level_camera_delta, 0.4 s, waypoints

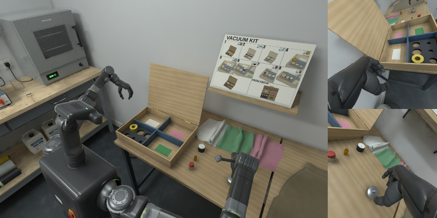R 295 791 527, 0 100 0, 27 0 96, 41, tips 15 9 125, 15 85 126, 6 43 74, -10 41 65, -21 39 60. L -323 725 1120, -1 98 -18, -100 -1 1, 31, tips 15 -23 124, 21 -70 125, 4 -70 125, -12 -70 121, -27 -72 109. Base. Camera 903, -3 60 80, 100 6 0

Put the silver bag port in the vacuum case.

R511509492500500499499t500500500i499500500m500500500r500500499l500500500 L500500500500500500501t500501500i500500500m500500500r500500500l500500500
